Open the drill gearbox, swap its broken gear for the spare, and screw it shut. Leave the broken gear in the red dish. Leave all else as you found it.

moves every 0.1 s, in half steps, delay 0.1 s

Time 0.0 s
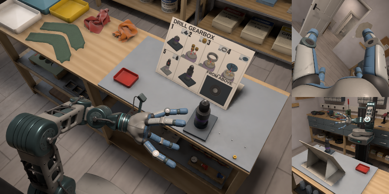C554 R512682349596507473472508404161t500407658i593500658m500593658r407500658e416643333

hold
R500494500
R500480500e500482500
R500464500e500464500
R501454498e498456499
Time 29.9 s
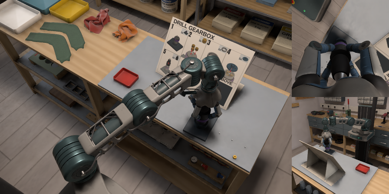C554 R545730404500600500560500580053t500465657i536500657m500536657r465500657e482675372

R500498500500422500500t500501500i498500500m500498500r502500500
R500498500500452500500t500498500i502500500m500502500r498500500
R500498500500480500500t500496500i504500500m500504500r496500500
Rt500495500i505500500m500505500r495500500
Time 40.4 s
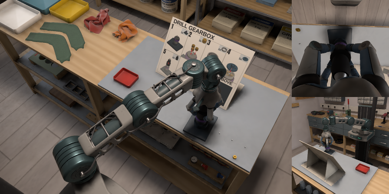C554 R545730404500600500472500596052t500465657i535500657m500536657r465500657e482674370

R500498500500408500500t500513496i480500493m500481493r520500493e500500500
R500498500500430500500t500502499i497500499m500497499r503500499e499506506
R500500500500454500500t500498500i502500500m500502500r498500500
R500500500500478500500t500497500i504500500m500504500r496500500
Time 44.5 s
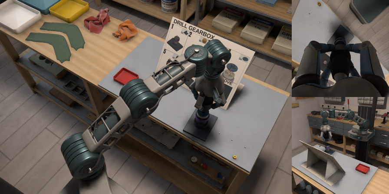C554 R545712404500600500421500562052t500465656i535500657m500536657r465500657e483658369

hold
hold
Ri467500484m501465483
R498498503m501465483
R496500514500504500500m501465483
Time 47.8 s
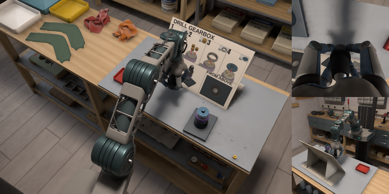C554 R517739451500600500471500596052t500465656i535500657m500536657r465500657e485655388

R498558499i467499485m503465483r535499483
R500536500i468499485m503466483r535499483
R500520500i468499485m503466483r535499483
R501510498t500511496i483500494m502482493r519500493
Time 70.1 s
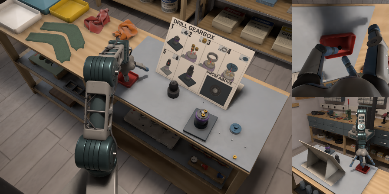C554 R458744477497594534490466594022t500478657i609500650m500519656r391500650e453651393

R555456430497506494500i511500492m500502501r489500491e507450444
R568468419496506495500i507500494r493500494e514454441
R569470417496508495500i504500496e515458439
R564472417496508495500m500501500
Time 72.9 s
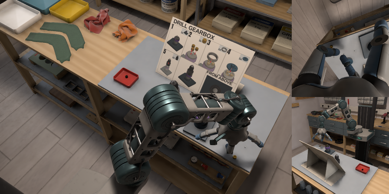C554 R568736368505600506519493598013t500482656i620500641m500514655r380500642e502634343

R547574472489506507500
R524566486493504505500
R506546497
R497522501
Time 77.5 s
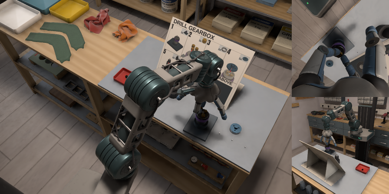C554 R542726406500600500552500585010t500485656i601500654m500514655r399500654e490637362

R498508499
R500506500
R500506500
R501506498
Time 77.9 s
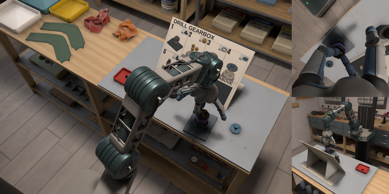C554 R542727406500600500552500585010t500485656i601500654m500514655r399500654e490637362

R501504498
R500504500
R500508500
R500510500
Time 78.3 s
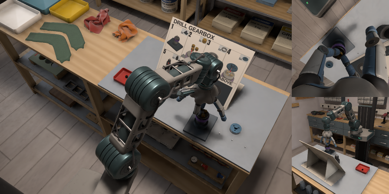C554 R542728406500600500552500585010t500485656i601500654m500514655r399500654e491637362

R500510500
R500508500
R500508500
R502508501
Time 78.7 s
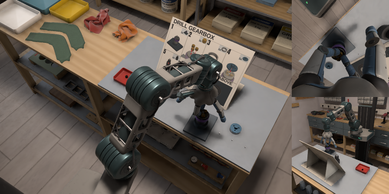C554 R542730406500600500552500585010t500485656i601500654m500514656r399500654e491638363

R502506501
R500502500
R500500500
hold
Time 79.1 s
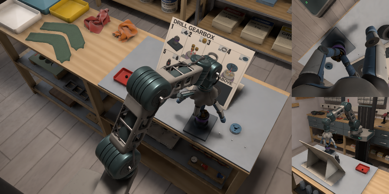C554 R542731406500600500552500585010t500485656i601500654m500514656r399500654e492638363

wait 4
Rt500501500m500497499
Rm500499500
Rt500499500m500501500
Rt500498500m500502500
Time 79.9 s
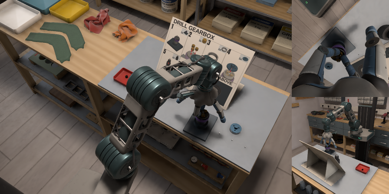C554 R542731406500600500552500585011t500485656i601500654m500515656r399500654e491638363

hold
hold
R500498500t500499500
R500490500
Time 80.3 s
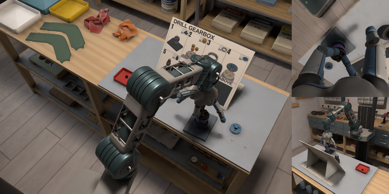C554 R542731406500600500552500585014t500484656i601500654m500517656r399500654e491638363

R500480500t500498500i506500496m500501500r493500496
R500468500t500498501i514500491m500502501r487500492
R500462500t500498501i514500491m500503501r486500491
R500468500t500498501i515500489r487500491
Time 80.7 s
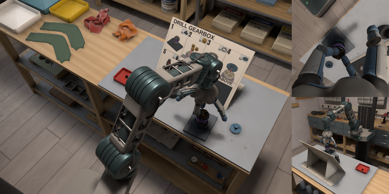C554 R542727406500600500552500585017t500482656i607500651m500517656r393500651e490637362

R500476500i511500492r490500492
Rr492500493
Ri504500496
hold
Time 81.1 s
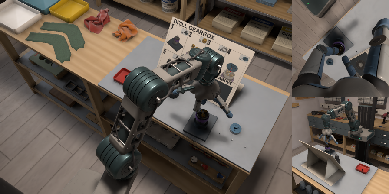C554 R542722406500600500552500585021t500480657i622500640m500520657r379500641e489636361

Rr498500499
Rt500499501m500502501r499500500
Rt500487504i496500503m500513504r505500504
Rt500464507i486500511m500537508r515500512
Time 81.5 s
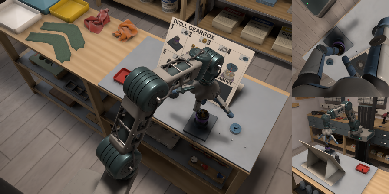C554 R542722406500600500552500585021t500480657i624500639m500520657r376500638e490636361

Rt500447504i476500516m500555504r524500516
Rt500449498i475500515m500560496r525500515
Rt500461493
hold
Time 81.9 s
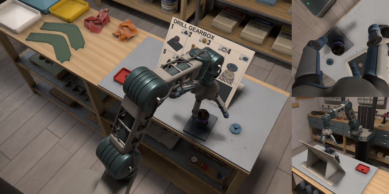C554 R542722406500600500552500585125t500427664i603500653m500571664r397500653e490636361

hold
Ri498500501
R503498499t500501500i498500501m500501500r502500501
R515492497500494500500t500506502i490500504m500492503r510500504
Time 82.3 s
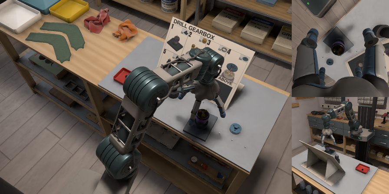C554 R542722406500600500552500585161t500406658i594500657m500593658r406500657e490636361

R533488496500486500500t500506500i494500500m500495500r506500500
R563484490500476500500t500505500i495500501m500496501r504500501
R589484487500466500500t500508502i486500503m500486503r514500503
R601486485502462501500t500507499i494500499m500493499r506500499
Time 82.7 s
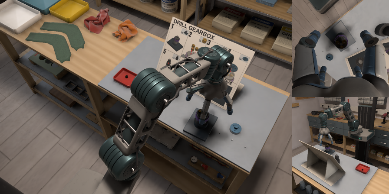C554 R552719405500600500540500592155t500413659i587500659m500587659r413500659e495638361

R605494482502460501500t500508498i494500497m500494497r505500497
R601514478500458500500t500505498i498500497m500498497r502500497
R592538473500458500500t500509499i493500498m500493498r507500498
R574564476501458498500t500511499i490500499m500490499r510500499
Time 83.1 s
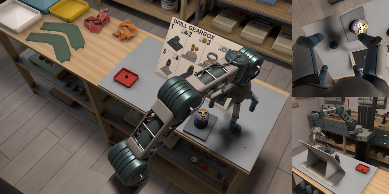C554 R574720400499600500510501599136t500423658i578500658m500578658r422500658e513647360

R552584482501458498500t500511500i489500500m500489500r510500500
R526596492501458498500t500512500i488500500m500488500r511500500
R508596498501464498500t500513500i488500500m500488500r512500500
R498572499501474498500t500512500i488500500m500488500r511500500
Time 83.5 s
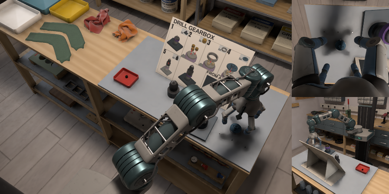C554 R583738397499600500479500598108t500438657i564500658m500564658r434500658e524656359

R498544499501484498500t500512500i488500500m500488500r511500500
R500520500501492498500t500505500i488500500m500488500r512500500
Rt500505500i495500500m500495500r511500500
Rt500503500i495500500m500495500r505500500
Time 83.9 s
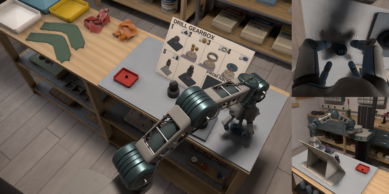C554 R583747397500600500468500595082t500450657i551500658m500550658r448500658e525659360

Ri496500499m500496499r503500499
R500502500t500506499i489500498m500489498r509500498
R499512502t500501500i499500500m500499500r502500500
R497522501t500504499i495500499m500495499r506500499
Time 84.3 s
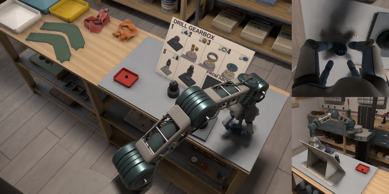C554 R583747397500600500469500595069t500455657i544500657m500544657r456500657e525659360

R497532501t500504501i497500501m500497501r503500501
R498534499t500502500i497500500m500497500r503500500
R500530500t500505499i492500499m500492499r508500499
R500522500t500502500i499500500m500499500r502500500
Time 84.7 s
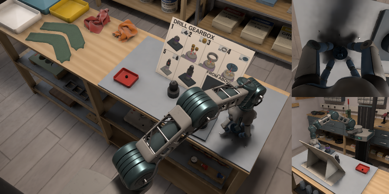C554 R583754397500600500469500595064t500458657i541500657m500541657r459500657e526661361

R500512500t500504499i495500499m500495499r505500499
Rt500501500i499500500m500499500r501500500
Rt500499501i502500501m500502501r498500501
Rt500505501i496500501m500496501r504500501
Rt500510501i490500501m500490501r510500501
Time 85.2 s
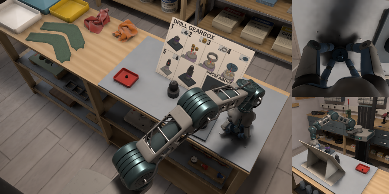C554 R583756397500600500469500595057t500462657i537500656m500537656r463500656e527662361

Rt500512500i489500500r511500500
Rt500503499i498500499m500497499r503500499
Rt500502498i494500497m500494497r506500497
Rt500505497i489500495m500490495r511500495
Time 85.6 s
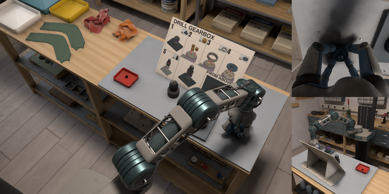C554 R583755397500600500469500595046t500468658i532500658m500532658r468500658e527662361

Rt500506497
R499500502i490500496r510500496
R499488502
R497470501500498500500
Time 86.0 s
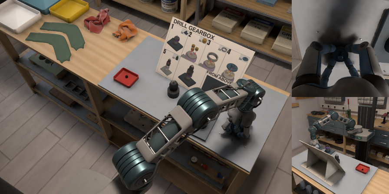C554 R583756397500600500469500595045t500468656i532500657m500532657r468500657e527662361

R492444502500492500500t500504499
R481424505500484500500
R464416509500480500500
R447416511499480502500
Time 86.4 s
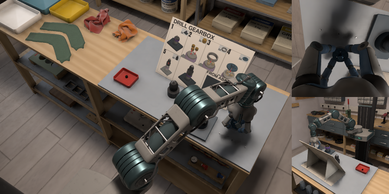C554 R581745398500600500463500593045t500468656i532500657m500532657r468500657e523656360

R441418514499480502500
R438420515499480502500e441456498
R434424515499478502500
R426430515499478502500
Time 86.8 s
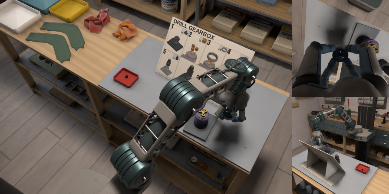C554 R571730400500600500451500587045t500468657i532500657m500532657r468500657e512645359

R420446514499478502500
R417468512500478500500
R425508510500476500500
R446540506499478502500
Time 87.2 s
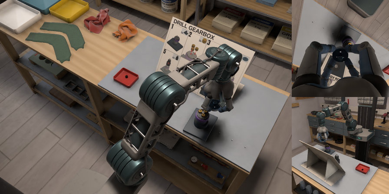C554 R552716403500600500436500577045t500468657i532500657m500532657r468500657e499637357

R475548504499486502500
R492536502
R498516499
hold
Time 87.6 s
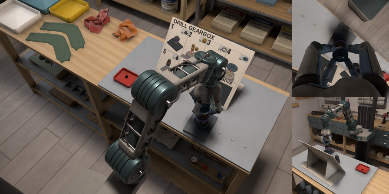C554 R545725404500600500428500569045t500468657i532500657m500532657r468500657e495636357

hold
R500500500
hold
R500504500
R500508500
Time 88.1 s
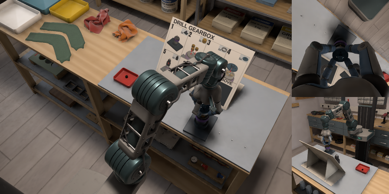C554 R545725404500600500428500569045t500468657i532500657m500532657r468500657e496636357

R500510500
R500510500
R500508500
R500506500
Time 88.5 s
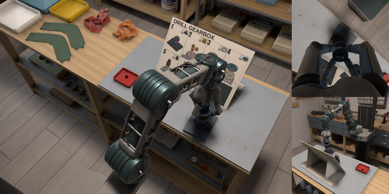C554 R545727404500600500428500569045t500468657i532500657m500532657r468500657e496636358

R501506498
R501506498
R500506500
R500506500
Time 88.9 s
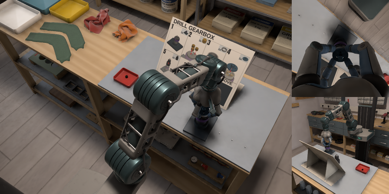C554 R545729404500600500428500569045t500468657i532500657m500532657r468500657e497636358

R500506500
R500506500
R500506500
R498504499
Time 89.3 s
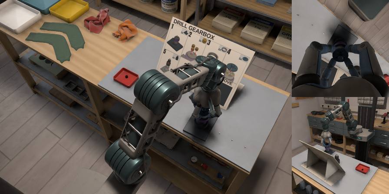C554 R545731404500600500428500569045t500468657i532500657m500531657r468500657e497637359

R498504499
R500502500
R500502500
hold
